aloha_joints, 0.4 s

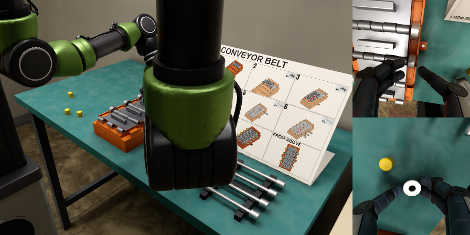R joints -48 -9 90 -15 -46 -155, 341 38 858, -5 -3 -100, -87 -50 5, 28, tips 0 -23 146, 12 22 146, -12 22 146. L joints 2 -6 102 35 -96 92, 426 184 946, 0 10 -100, -1 -100 -10, 20, tips 0 19 145, 12 -19 146, -12 -18 146. Torso joints 813. Base. Camera -155 -415 1379, 65 57 -50, 66 -75 0
[0.032, -0.098, 1.774, 0.602, -1.678, 1.598, 0.16, 0.000, 0.019, 0.145, 0.012, -0.019, 0.146, -0.012, -0.018, 0.146, -0.833, -0.158, 1.565, -0.260, -0.802, -2.705, 0.22, 0.000, -0.023, 0.146, 0.012, 0.022, 0.146, -0.012, 0.022, 0.146, 0.813, 0.000, 0.000, 0.000]

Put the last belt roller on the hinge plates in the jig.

[0.031, -0.097, 1.790, 0.603, -1.693, 1.610, 0.17, 0.000, 0.020, 0.145, 0.012, -0.019, 0.146, -0.012, -0.019, 0.147, -0.831, -0.158, 1.561, -0.259, -0.799, -2.707, 0.07, 0.000, -0.009, 0.140, 0.012, 0.012, 0.144, -0.012, 0.011, 0.144, 0.812, 0.000, 0.000, 0.000]
